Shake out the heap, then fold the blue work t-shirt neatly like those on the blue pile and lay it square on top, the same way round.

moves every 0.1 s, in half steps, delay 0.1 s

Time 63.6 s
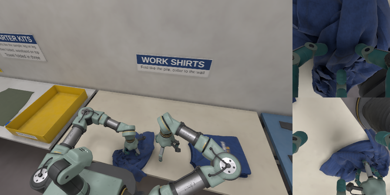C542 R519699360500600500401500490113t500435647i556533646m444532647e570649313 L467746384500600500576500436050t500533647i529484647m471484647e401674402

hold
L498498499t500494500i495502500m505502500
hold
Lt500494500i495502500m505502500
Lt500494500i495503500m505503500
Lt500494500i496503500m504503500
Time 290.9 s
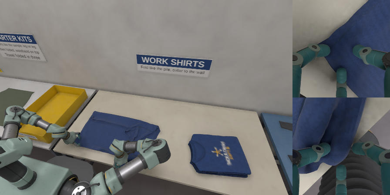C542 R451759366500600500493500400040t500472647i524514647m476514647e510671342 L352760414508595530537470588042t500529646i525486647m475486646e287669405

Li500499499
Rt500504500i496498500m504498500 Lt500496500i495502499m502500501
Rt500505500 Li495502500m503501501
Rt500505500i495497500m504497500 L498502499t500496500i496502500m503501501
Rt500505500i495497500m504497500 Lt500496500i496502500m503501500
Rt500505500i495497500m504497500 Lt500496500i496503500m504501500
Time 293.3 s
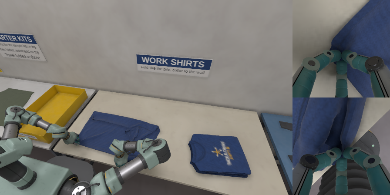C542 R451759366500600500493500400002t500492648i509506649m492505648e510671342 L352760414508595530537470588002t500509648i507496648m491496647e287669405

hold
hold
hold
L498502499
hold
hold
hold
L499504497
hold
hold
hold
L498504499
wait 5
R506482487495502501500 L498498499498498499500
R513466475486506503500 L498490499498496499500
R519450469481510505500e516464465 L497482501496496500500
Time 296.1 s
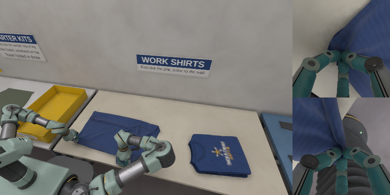C542 R457742360496598483482482403002t500492648i508506649m493505648e514660332 L352754415507597525533474591000t500509648i507496648m493500646e286664404

R520434517496508500500 L500476516495496501500
R519442519497508498500 L501478514495496501500
R520448521 L501478517493496500500
R518454525501504498500 L501480517493496500500
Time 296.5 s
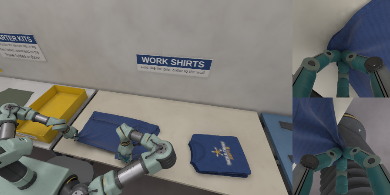C542 R461732363495598481478480404002t500492648i508506649m493505648e514655328 L352750417505597522531478592000t500509648i507496648m493500646e286662403

R517458529 L501482517492496502500
R518462536504502498500 L500484519492496502500
R518464544 L502484520492496502500
R517468550505500499500 L504484521492496502500
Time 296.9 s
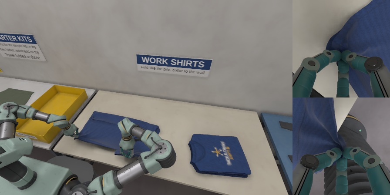C542 R464725367495598481476481405002t500492648i508506649m493505648e513652328 L352748420504598518529482594000t500508648i507495648m493500646e286660403

R515470556505500499500 L505486522492496502500
R517472561505500499500e481478528 L504486524492496502500
R516476566505500499500 L504488524493494500500
R516480570505500499500 L503488525493494500500
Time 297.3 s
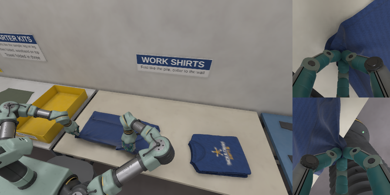C542 R466721376496599484476483404002t500492648i508506649m493505648e511649331 L353746424503599513527487595000t500508648i507495648m493500646e288659404

R514484569505500499500 L504490524493494500500
R510490553
L502494508
R503496511
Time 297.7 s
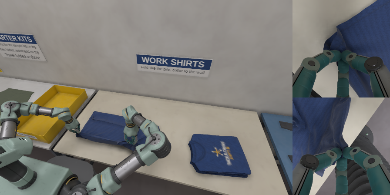C542 R469719387496599486476485404002t500492648i508506649m493505648e508647336 L354745427502600509524490597000t500508648i507495648m493500646e290658405

L500496500500500500500
hold
hold
hold
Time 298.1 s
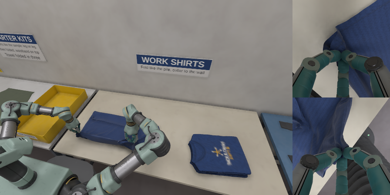C542 R469718388496599486476486404002t500492648i508506649m493505648e507647337 L354744428502600509524491597000t500508648i507495648m493500646e290658405

hold
L499498497
hold
R502498508 L500498500497500501500
R506498529 L500498507495500501500
R511502548 L502498513492500502500
R512504561 L501498517492500502500
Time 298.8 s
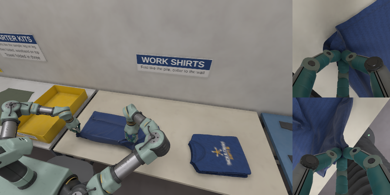C542 R470718390496599487476486404002t500492648i508506649m493505648e507647338 L354744428502600508524492597000t500508648i507495648m493500646e290658405

R515508565 L503498518490500501500
R515510565 L503498518489500503500
R514512562 L503500518489500503500
R514514562 L503500518491500504500
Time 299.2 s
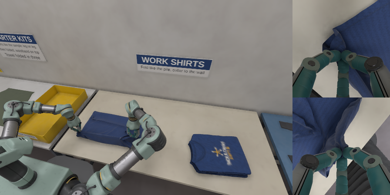C542 R472720400496599486476486404002t500492648i508506649m493505648e503648344 L354745431501600502524497597000t500508648i507495648m493500646e293659406

R513514559 L503500518491500504500
R513516559 L503500518489500503500
R512518558 L505500519489500503500
R513522557 L505502519489500503500
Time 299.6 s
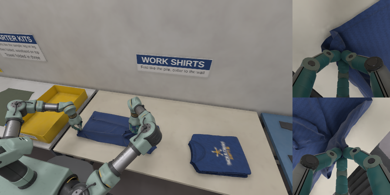C542 R474722409496599486476486404002t500492648i508506649m493505648e498650351 L355745434499600497525503597000t500508648i507495648m493500646e296659408

R511528556 L505502519489500503500
R512534554 L505504519491500504500
R511538551 L503506518489500503500
R509542550 L505506519489500503500
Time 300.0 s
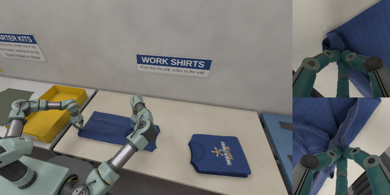C542 R476726419496599486476486404002t500492648i508506649m493505648e493653359 L356746437498600491524510597000t500508648i507495648m493500646e300661409

R508544549 L505508519489500503500
R507546546503500499500 L505508519489500503500
R505548543 L505510519489500503500
R504548540505500499500 L503510518489500503500
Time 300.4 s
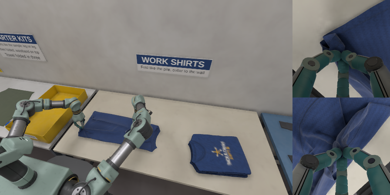C542 R478734427496599486476486404002t500492648i508506649m493505648e488660365 L357747440496599485524516596000t500508648i507495648m493500646e305663411

R503550537 L505512519488500504500
R500554535507500497500 L505514519486500503500
R500546528 L505514515489500503500
R500530516
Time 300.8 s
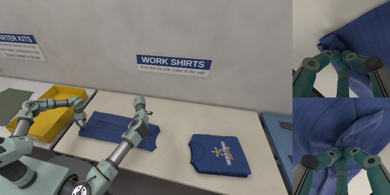C542 R479742433497599488476488404002t500492648i508506649m493505648e483667371 L357749444494597478524523594000t500508648i507495648m493500646e311666412

hold
R498502499503500499500 L498498499
hold
hold
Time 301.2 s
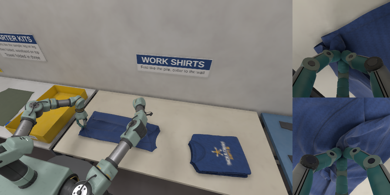C542 R479746436497599489476489404002t500492648i508506649m493505648e481670372 L358751445494597475524526594000t500508648i507495648m493500646e314667413

hold
hold
hold
hold
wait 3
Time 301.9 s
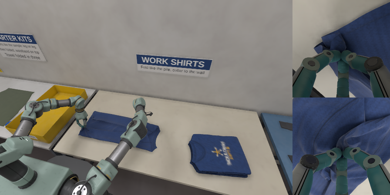C542 R479746436498599490476490404002t500492648i508506649m493506648e481670372 L358751445494597475524525594000t500508648i507495648m493500646e314667413

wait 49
R501504498497500501500 L500500507497500501500
R501512503 L502500520495500501500
R500520504495500501500 L506502529492500502500
R501522505495500501500 L507504535492500502500
R501524503 L508508533492500502500
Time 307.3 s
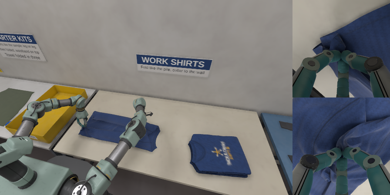C542 R479747437497599489476488404002t500492648i508506649m493506648e479672374 L358751447493596473524528593000t500508648i507495648m493500646e318669414

R501522503497500501500 L506510529493500503500
R500524500497500501500 L506514529493500503500
R498522499497500501500 L504516524495500501500
R498516496 L504512516
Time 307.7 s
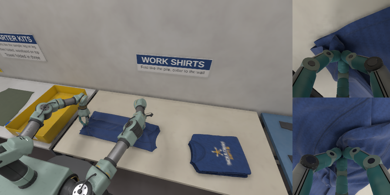C542 R479751438496599486476486404002t500492648i508506649m493506648e474677377 L359753453492595469523532592000t500508648i507495648m493500646e328674414

hold
hold
hold
L497498493
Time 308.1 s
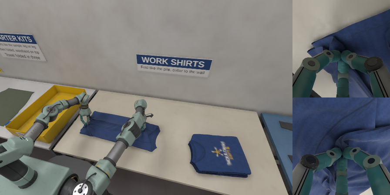C542 R479754438496599485476485404002t500492648i508506649m493506648e471680378 L360754456492594467523534591000t500508648i507495648m493500646e334678414

hold
hold
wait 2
L496496491
hold
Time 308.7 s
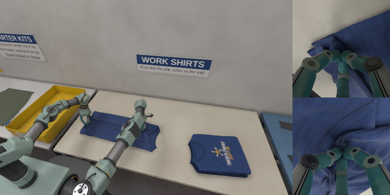C542 R479754438496599485476485404002t500492648i508506649m493506648e471680378 L360755456492594467523534591000t500508648i507495648m493500646e334678414

hold
L498498492
hold
hold
hold
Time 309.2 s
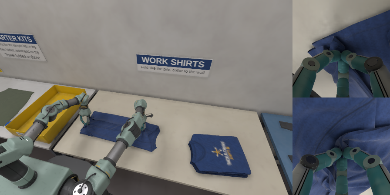C542 R479754438496599485476485404002t500492648i508506649m493506648e471680378 L360755455492594467523534591000t500508648i507495648m493500646e333678414

Rt500520488i474484481m522486483 Lt500481489m521508486
Rt500510493i484489488m513491489 Lt500490493i485509489m512503491
Rt500492497i502500495m496501496 Lt500507498i503499496m496494498
Rt500481498i516508497m483508498 Lt500518499i516492498m484487500
Rt500478500i518511499m481511500 Lt500521500i518490499m481485502
Ri517510500m482510501 Li517491501m484488502
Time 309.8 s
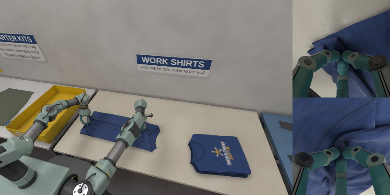C542 R479754438496599485476485404010t500485646i511506646m489506645e471680378 L360755455492594467523534591008t500514646i510494645m490496644e333678414

Rt500493501i508505501m492505501 Lt500506500i508495501m493495501
Rt500499500 Li502499500
Rt500501500
Rm501499500
Ri499499500
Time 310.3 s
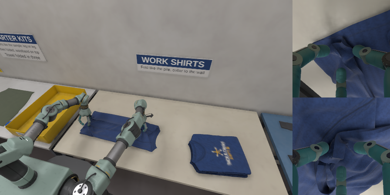C542 R479754438496599485476485404044t500470647i526515647m474515647e471680378 L360755455492594467523534591042t500529646i525486646m475486647e333678414

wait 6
R498482496503500499500 L498482499503500499500
R498466499505500499500 L501466503505500499500
R498452499508500498500 L500452507510500499500
R498446496508500498500 L500448507511500497500
R500446493508504498500 L498448508513498498500
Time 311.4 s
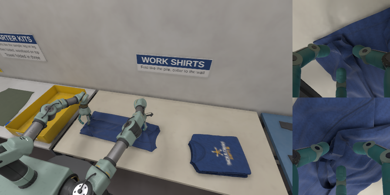C542 R479751439497599487476487404043t500470647i526515647m474515647e473677377 L360751456492595469523532592042t500529646i525486646m475486647e332675414

R501444491508508498500 L497450510514494497500
R507446485507518497500 L494450510515488498500
R510446476507526497500 L491450511515482498500
R519444460507532497500 L484452511517478499500
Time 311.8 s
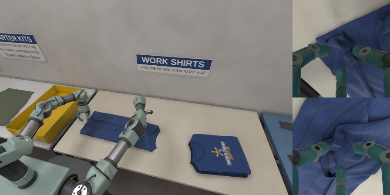C542 R480743439498600492472491404043t500470647i526515647m474515647e479669374 L360744458494597476521525594042t500529646i525486646m475486647e327668414

R526444446507536497500 L478452510518476497500
R534444432507536497500 L470454510520476498500
R541446420504536498500 L468454511520476498500
R549446408504536498500 L462454512519476500500
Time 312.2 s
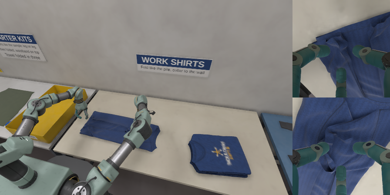C542 R483735432498600496456495411043t500470647i526515647m474515647e489661365 L357737461498599485510516598042t500529646i525486646m475486647e319662413

R553446397504536498500 L458456512517476499500
R558446388505538496500e575460391 L452456513517476499500
R558448385505536499500e568462387 L452460513517476499500
R544462412504526498500e548478417 L464468509513482498500
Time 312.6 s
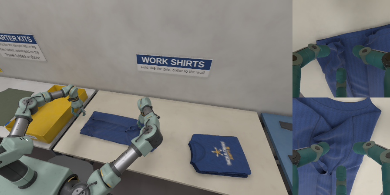C542 R492727418499600499439499421043t500470647i526515647m474515647e502654349 L351731464499600494497506600042t500529646i525486646m475486647e310657411

Re525492454
R509490477
L496498500
hold
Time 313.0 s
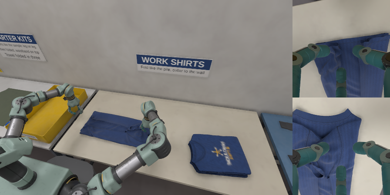C542 R497722407500600501431501428043t500470647i526515647m474515646e508652338 L347727465500600500490500599042t500529646i525486646m475486647e306654409

hold
R498496496
hold
hold
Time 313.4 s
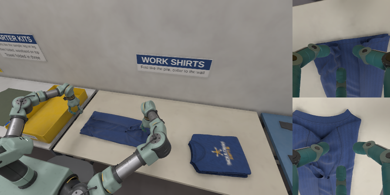C542 R497722407500600500430500428043t500470647i526515647m474515646e508651338 L347727465500600500490500599042t500529646i525486646m475486647e305654409

R498496496 L500498500
hold
R498496496
hold
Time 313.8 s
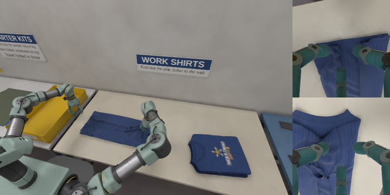C542 R497722407500600500431500428043t500470647i526515647m474515646e508651337 L347727465500600500490501599042t500529646i525486646m475486647e306654409

L498496496
hold
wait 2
L500498496 B501501500
L504498493 B502503500
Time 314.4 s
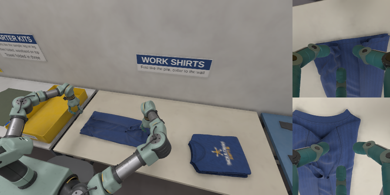C542 R497722407500600500431500428043t500470647i526515647m474515646e509651337 L347727465500600499490501599042t500529646i525486646m475486647e306654409

L507498488 B503505500
L508498486 B504506500
L511498481 B505507500
L515498479 B505509500
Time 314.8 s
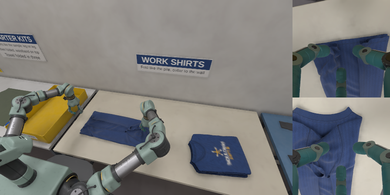C542 R496722409500600500431500428043t500470647i526515647m474515646e507651339 L347727466500600500490500599042t500529646i525486646m475486647e304654410

L519498476 B506510500
L521498473 B507511500
L524498472 B508512500
L526498472 B508513500
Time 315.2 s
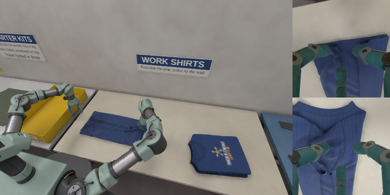C542 R492722412500600500431500428043t500470647i526515647m474515646e504651342 L346727466500600500490500599042t500529646i525486646m475486647e301653414

L526498469 B509514500
L528496465 B509514501
L529496464 B509515501
L529498464 B509515500
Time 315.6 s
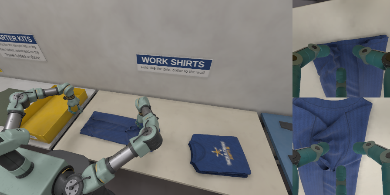C542 R488722417500600500431500428043t500470647i526515647m474515646e500651347 L346727466500600500489500599042t500529646i525486646m475486647e296652418

L531498465 B510515500
L531498465 B510514500
L531498465 B509514500
L531498465 B509514500
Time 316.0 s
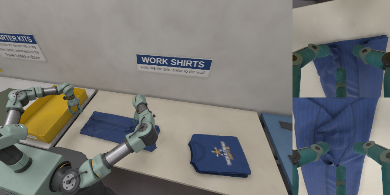C542 R483722423500600500431500428043t500470647i526515647m474515646e495651352 L346727467500600500489500599042t500529646i525486646m475486647e292651423

L528496465 B508514500
L524496468 B508513500
L523498470 B507512500
L522498471 B507510501
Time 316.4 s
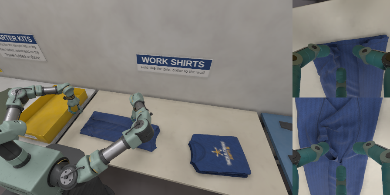C542 R478722427500600500431500428043t500470647i526515647m474515647e490651357 L346727466500600500489500599042t500529646i525486646m475486647e289651428

L522498476 B506509500
L518498478 B505508500
L516496482 B504507500
L512496484 B504506500
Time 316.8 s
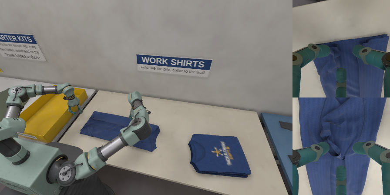C542 R475722430500600500431500428043t500470647i526515647m474515646e487651360 L347727466500600499489501599042t500529646i525486646m475486647e287650431

L508496486 B503504500
L505498491
hold
hold
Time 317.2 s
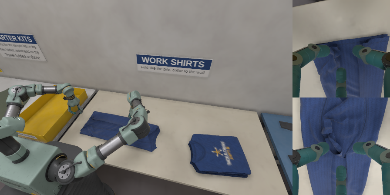C542 R474722432500600500431500428043t500470647i526515647m474515646e486651362 L347727466500600499489501599042t500529646i525486646m475486647e286650433

hold
hold
hold
R495518485500502500500t500495500i505503500m495503500
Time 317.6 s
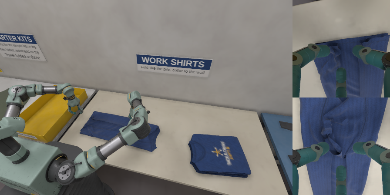C542 R474722431500600500431500428043t500470647i526515647m474515646e486651362 L347727465500600500489500599042t500529646i525486646m475486647e287650433

R494540468t500486500i512507500m488507500
R494560456500504500500t500482500i516509500m484509500
R493568454500506500500
R493568461
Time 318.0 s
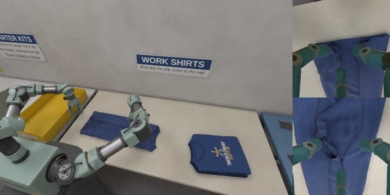C542 R474728427500600500430500429071t500455647i537521647m463521647e488654360 L347727465500600499489501599042t500529646i525486646m475486647e287650433

R492566467500506500500m497502500
R494566475i501501500
R494564482500506500500
R496566488
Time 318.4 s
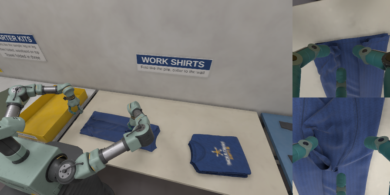C542 R473739423500600500428500431080t500451647i542524647m458524647e490659357 L347727465500600500489501599042t500529646i525486646m475486647e287650433

R497566493
R498560496
R498552499
R495536509
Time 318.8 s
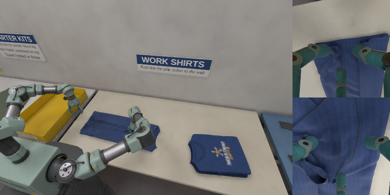C542 R473749422500600500427500432081t500451647i542524647m458524647e491665358 L347727465500600500489501599042t500529646i525486646m475486647e287650433

R492524521
R490512536
R488506544
R487502548
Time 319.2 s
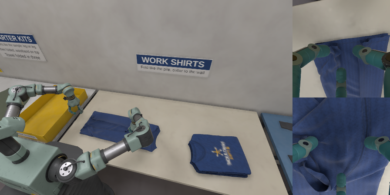C542 R472754425500600500427500432081t500451647i542524647m458524647e490668361 L347727465500600500489500599042t500529646i525486646m475486647e287650433

R485500547
R488498544502500501500
R486498543
R488498544504500500500
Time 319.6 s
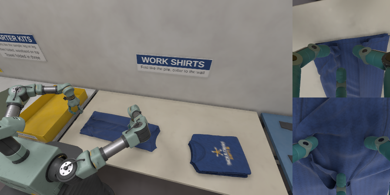C542 R471754433500600500427500432081t500451647i542524647m458524647e486669368 L347727465500600499489501599042t500529646i525486646m475486647e287650433

R488498544
R488498544
R487498541
R487498541503500499500
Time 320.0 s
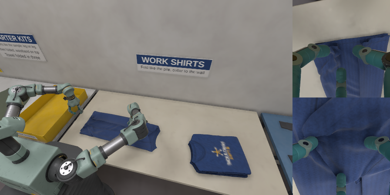C542 R469755440500600501427501432081t500451647i542524647m458524647e483670373 L347727465500600500489500599042t500529646i525486646m475486647e287650433

R487498541
R488496544
R488496544503500502500
R488496544504500500500
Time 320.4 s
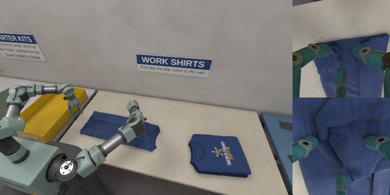C542 R467755447500600502427501432081t500451647i542524647m458524647e479671378 L347727465500600500489500599042t500529646i525486646m475486647e287650433

R489496542506500501500
R490496543507500500500
R489496545508500502500
R489496545508500502500
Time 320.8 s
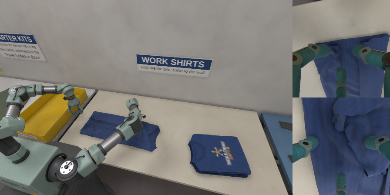C542 R466755454499600505427503432081t500451647i542524647m458524647e475673383 L347727465500600500489501599042t500529646i525486646m475486647e287650433

R489496545510500503500
R489496542509500501500
R487494541511500502500
R486492538511500502500
